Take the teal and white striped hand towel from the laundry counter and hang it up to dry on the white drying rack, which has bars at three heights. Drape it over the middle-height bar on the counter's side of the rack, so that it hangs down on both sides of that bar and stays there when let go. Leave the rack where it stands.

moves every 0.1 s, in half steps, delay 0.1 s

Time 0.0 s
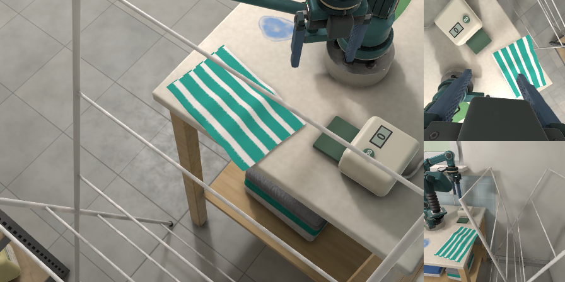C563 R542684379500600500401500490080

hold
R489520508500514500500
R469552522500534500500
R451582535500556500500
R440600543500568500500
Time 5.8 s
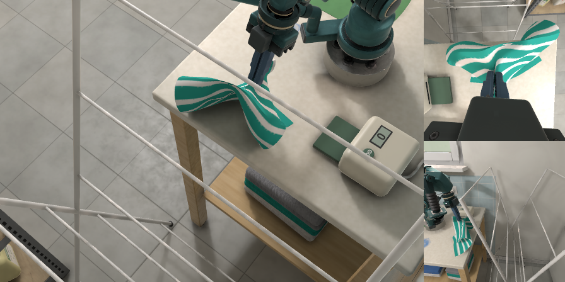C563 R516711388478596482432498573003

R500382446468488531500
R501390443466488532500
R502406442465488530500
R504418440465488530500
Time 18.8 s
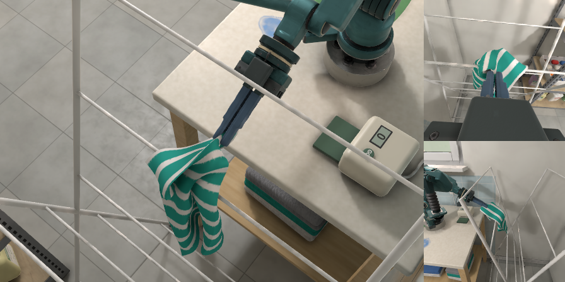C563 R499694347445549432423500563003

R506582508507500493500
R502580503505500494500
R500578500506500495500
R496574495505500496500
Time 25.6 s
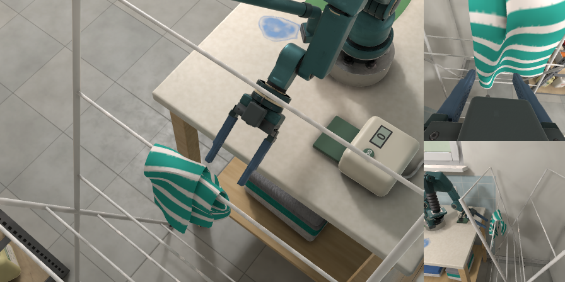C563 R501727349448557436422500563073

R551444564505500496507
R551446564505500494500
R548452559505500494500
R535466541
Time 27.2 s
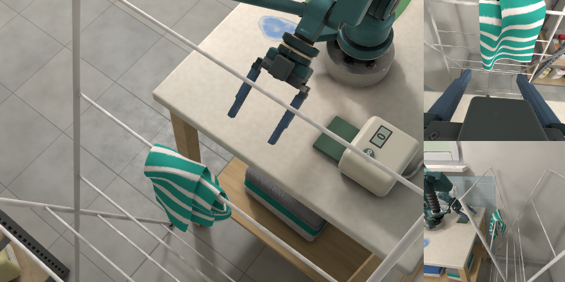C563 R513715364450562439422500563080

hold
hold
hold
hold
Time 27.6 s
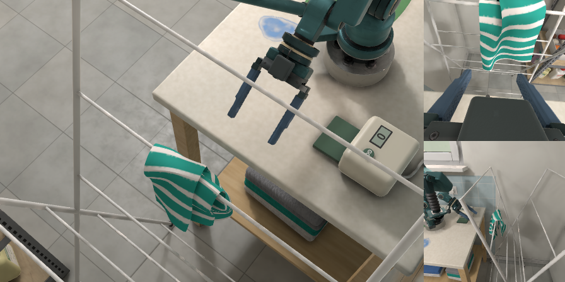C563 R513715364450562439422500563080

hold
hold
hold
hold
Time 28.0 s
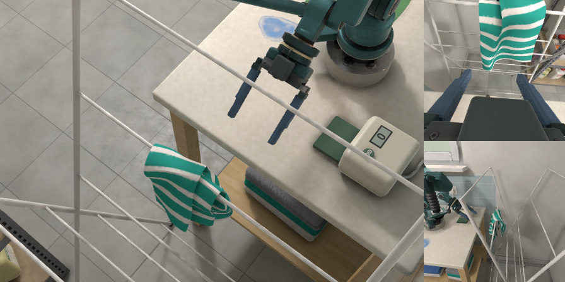C563 R513715364450562439422500563080

done
